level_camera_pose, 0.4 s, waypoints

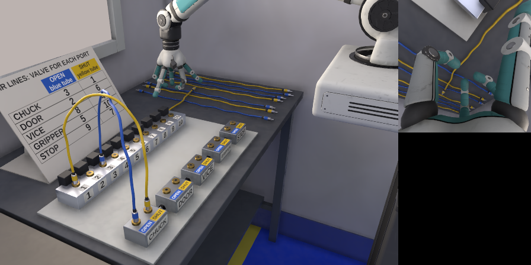R -102 485 1257, 0 100 -1, -69 1 72, 36, tips 0 -26 132, 109 -35 133, 15 21 132, -15 21 133, -109 -35 133. Base. Camera 1442, 0 47 88, 100 1 0
R474621564500600499431501572036t500500500i500500500m500500500r500500500l500500500 B500500500

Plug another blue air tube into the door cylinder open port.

R475635573500600500423500564036t500501500i504499496l496499496
